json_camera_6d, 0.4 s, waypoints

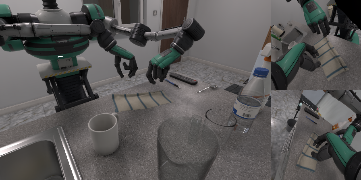R -42 -69 663, 4 92 39, 97 -12 19, 20, tips 16 29 124, 24 65 125, 6 64 125, -10 40 66, -21 39 60. L 91 -42 608, -2 83 56, 97 -12 20, 20, tips 15 -29 124, 24 -64 125, 6 -64 125, -10 -40 66, -21 -39 59. Camera 1282, -2 -87 -49
{"right": {"position": [-0.042, -0.069, 0.663], "rotation": [-0.221, -0.370, 0.903, 0.974, -0.121, 0.189], "gripper": 0.020, "thumb": [0.016, 0.029, 0.124], "index": [0.024, 0.065, 0.125], "middle": [0.006, 0.064, 0.125], "ring": [-0.010, 0.040, 0.066], "little": [-0.021, 0.039, 0.060]}, "left": {"position": [0.091, -0.042, 0.608], "rotation": [-0.237, -0.551, 0.800, 0.971, -0.121, 0.204], "gripper": 0.020, "thumb": [0.015, -0.029, 0.124], "index": [0.024, -0.064, 0.125], "middle": [0.006, -0.064, 0.125], "ring": [-0.010, -0.040, 0.066], "little": [-0.021, -0.039, 0.059]}}

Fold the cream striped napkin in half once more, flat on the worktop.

{"right": {"position": [-0.030, -0.062, 0.666], "rotation": [-0.207, -0.372, 0.905, 0.977, -0.120, 0.174], "gripper": 0.026, "thumb": [0.015, 0.025, 0.124], "index": [0.024, 0.069, 0.125], "middle": [0.006, 0.068, 0.125], "ring": [-0.010, 0.040, 0.066], "little": [-0.021, 0.039, 0.060]}, "left": {"position": [0.082, -0.032, 0.610], "rotation": [-0.248, -0.547, 0.800, 0.969, -0.127, 0.214], "gripper": 0.024, "thumb": [0.015, -0.026, 0.124], "index": [0.024, -0.066, 0.125], "middle": [0.006, -0.067, 0.125], "ring": [-0.010, -0.040, 0.065], "little": [-0.021, -0.039, 0.059]}}
